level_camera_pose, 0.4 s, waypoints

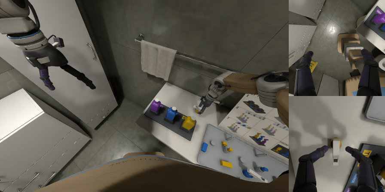R 419 640 364, -1 100 -1, -43 -1 -90, 46, tips 0 -32 146, 0 31 147. L -268 260 242, 0 100 0, 100 0 3, 126, tips 0 75 146, 0 -74 147. Base. Camera 686, 0 79 61, 100 0 0
R605660341499600499457499410046t500500500i500500500 L433565311500600500600500503126t500500500i500500500 B500500500

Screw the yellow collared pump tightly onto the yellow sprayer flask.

R605667341499600500457500410046
